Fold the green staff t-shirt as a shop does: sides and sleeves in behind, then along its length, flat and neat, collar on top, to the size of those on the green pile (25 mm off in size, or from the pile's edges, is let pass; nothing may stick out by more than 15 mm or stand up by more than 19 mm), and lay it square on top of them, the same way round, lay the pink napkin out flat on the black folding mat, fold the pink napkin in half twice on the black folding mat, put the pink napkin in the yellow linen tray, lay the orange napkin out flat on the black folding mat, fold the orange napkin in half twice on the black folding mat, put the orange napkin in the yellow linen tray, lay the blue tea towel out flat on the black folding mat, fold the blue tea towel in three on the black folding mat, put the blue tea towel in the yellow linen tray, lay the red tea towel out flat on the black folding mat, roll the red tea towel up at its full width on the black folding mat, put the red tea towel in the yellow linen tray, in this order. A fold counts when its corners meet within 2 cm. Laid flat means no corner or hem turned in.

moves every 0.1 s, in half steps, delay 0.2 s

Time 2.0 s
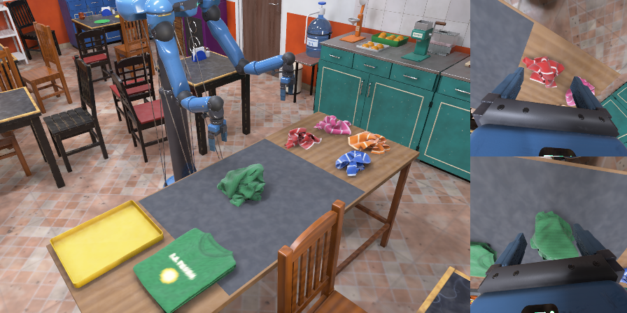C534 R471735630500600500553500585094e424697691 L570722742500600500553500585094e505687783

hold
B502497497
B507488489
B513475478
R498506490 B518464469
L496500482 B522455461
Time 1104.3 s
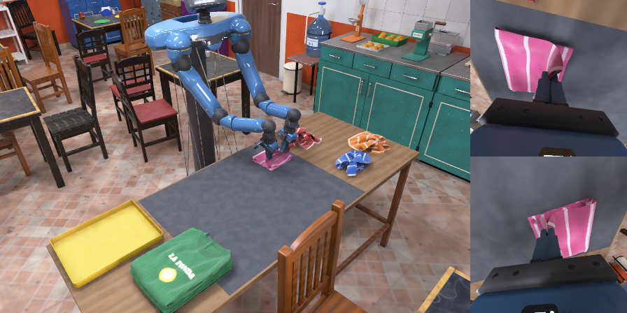C534 R538776659505597522436486576002e471726693 L559776676478598499564514424006e532729746

hold
hold
hold
hold
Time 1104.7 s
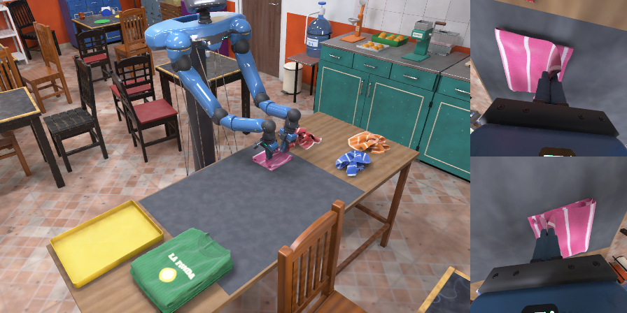C534 R538776659505597522436486576002e471726693 L559776676478598500564514424006e532728745

hold
hold
hold
hold
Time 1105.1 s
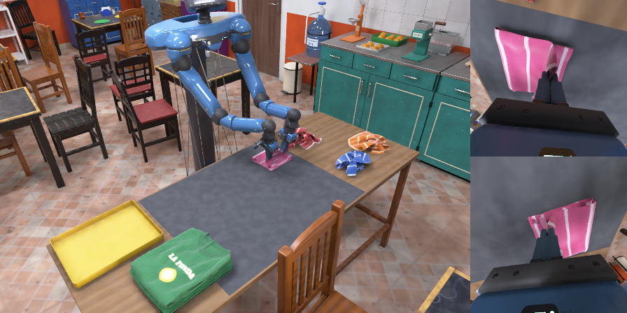C534 R538776659505597522436486576002e471726693 L559776676478598499564514424006e532729746

hold
hold
hold
hold
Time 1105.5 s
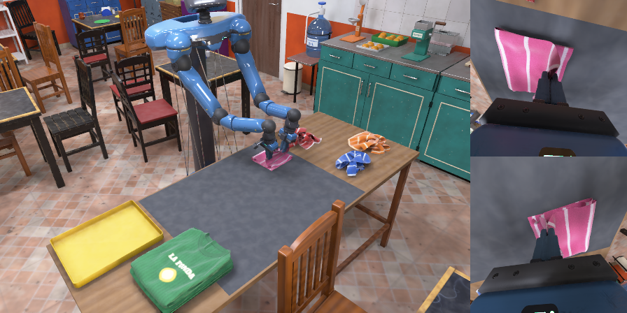C534 R538776659505597522436486576002e471726693 L559776676478598499564514424006e532729746

hold
hold
hold
hold
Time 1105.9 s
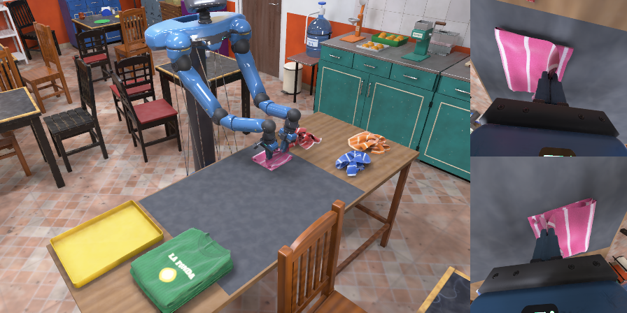C534 R538776659505597522436486576002e471726693 L559776676478598499564514424006e532729746

hold
hold
hold
hold
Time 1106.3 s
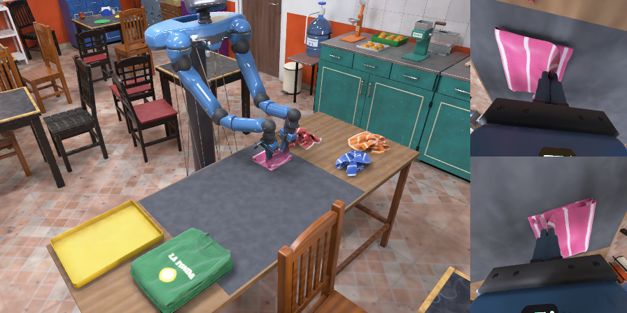C534 R538776659505597522436486576002e471726693 L559776676478598499564514424006e532728746

hold
hold
hold
hold
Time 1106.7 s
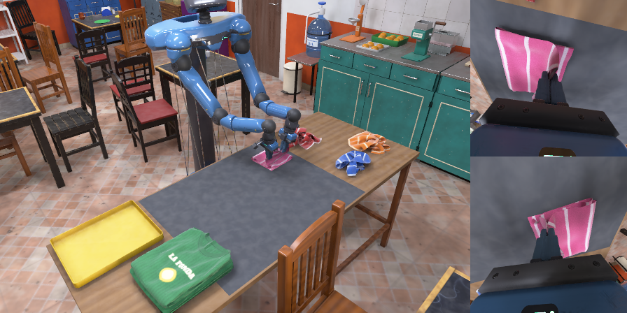C534 R538776659505597522436486576002e471726693 L559776676478598499564514424006e532728746

hold
hold
hold
hold
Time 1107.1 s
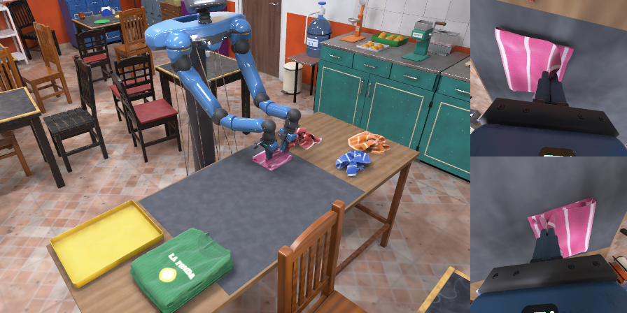C534 R538776659505597522436486576002e471726693 L559776676478598499564514424006e532728746

hold
hold
hold
hold
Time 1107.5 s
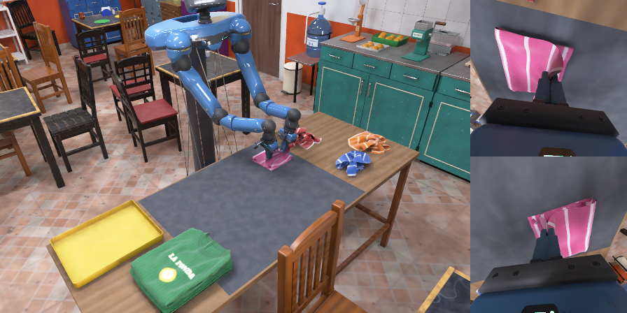C534 R538776659505597522436486576002e471726693 L559776676478598499564514424006e532729746

hold
hold
hold
hold
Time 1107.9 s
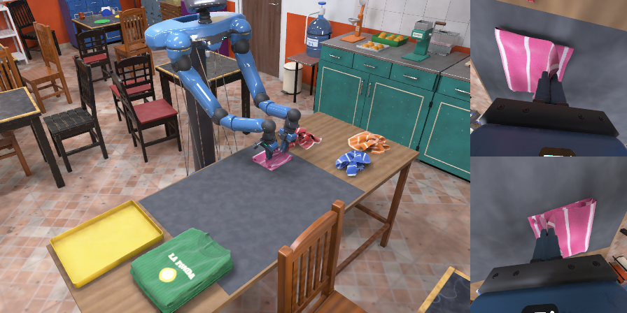C534 R538776659505597522436486576002e471726693 L559776676478598499564514424006e532729746

hold
hold
hold
hold
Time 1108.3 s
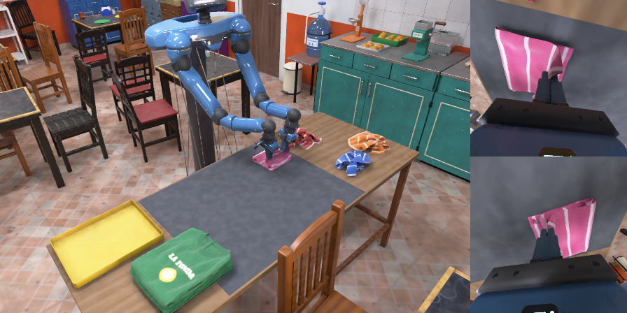C534 R538776659505597522436486576002e471726693 L559776676478598499564514424006e532728746

hold
hold
hold
hold
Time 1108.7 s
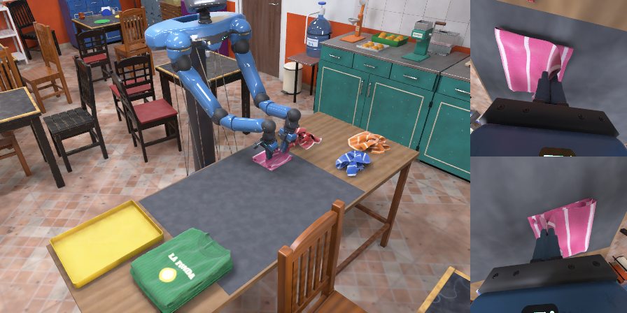C534 R538776659505597522436486576002e471726693 L559776676478598499564514424006e532729746

hold
hold
hold
hold
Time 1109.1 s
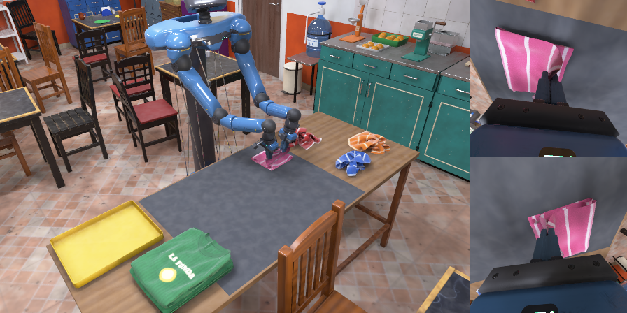C534 R538776659505597522436486576002e471726693 L559776676478598499564514424006e532728746

hold
hold
hold
hold
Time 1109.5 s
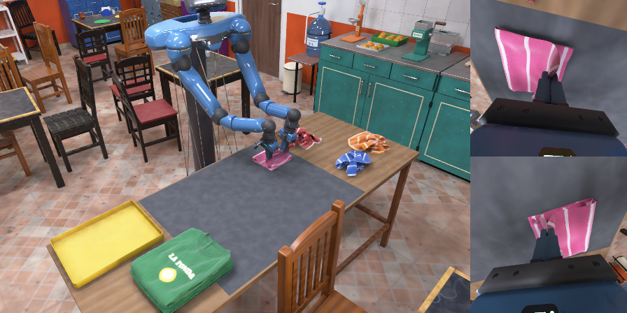C534 R538776659505597522436486576002e471726693 L559776676478598499564514424006e532728746

hold
hold
R498490504492500494500 L496490506492500494500
R492478510484500488500 L492478512484500486500
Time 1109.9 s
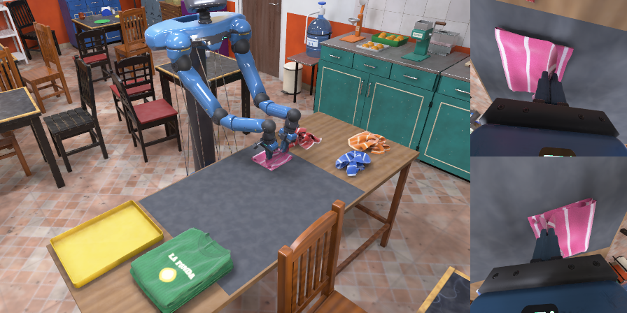C534 R538776659505597522436486576002e471726693 L559776676478598499564514424006e532729746

R482464520482500486500 L484464522482500484500
R476456526482500484500 L476454528482500484500
R472456530482500484500 L474454530482500484500
R471462532482500486500 L474462530482500486500
